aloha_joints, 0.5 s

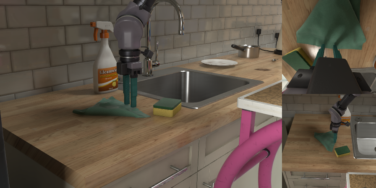R joints -30 44 10 104 -23 38 -42, 673 249 928, 0 0 -100, 98 -17 0, 28. Camera -56 944 1236, 67 -69 -27, -72 -70 0
[-0.520, 0.768, 0.175, 1.819, -0.396, 0.667, -0.732, 0.35]

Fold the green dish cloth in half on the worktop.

[-0.521, 0.777, 0.173, 1.820, -0.396, 0.656, -0.726, 0.35]
